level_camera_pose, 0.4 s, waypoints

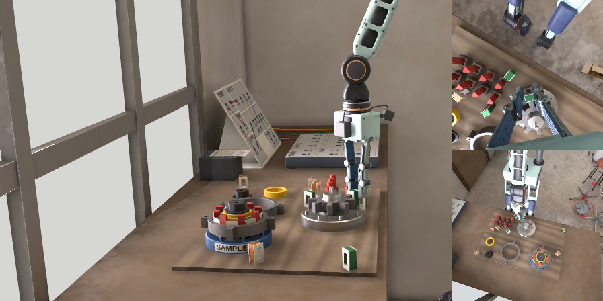R 288 418 1506, 0 100 0, 52 0 -86, 23. Base. Camera 495, -1 20 98, 100 6 0
R572605627500600500552500414023 B500500500

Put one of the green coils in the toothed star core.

R569605625500600500552500415012
